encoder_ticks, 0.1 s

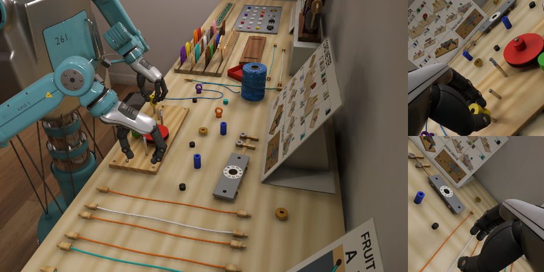R joints 32 47 -19 117 44 -83 22, 495 -292 161, 0 0 -100, 98 20 -1, 41, tips 15 19 124, 21 75 125, 4 75 125. L joints 22 21 -59 134 -8 -106 58, 341 72 76, 0 0 -100, -100 1 0, 13, tips 15 -30 124, 22 -55 125, 4 -62 125. Torso joints 325. Base. Camera 814 -808 643, -26 77 -59, 95 31 -1
2411,2587,1836,3376,2554,1105,2298,41,15,19,124,21,75,125,4,75,125,2301,2286,1379,3577,1959,846,2710,13,15,-30,124,22,-55,125,4,-62,125,325,0,0,2048

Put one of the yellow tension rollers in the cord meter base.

2411,2587,1836,3376,2554,1105,2298,41,15,19,124,21,75,125,5,75,125,2299,2287,1378,3574,1957,851,2711,0,16,-41,121,21,-49,122,4,-57,123,325,0,0,2048
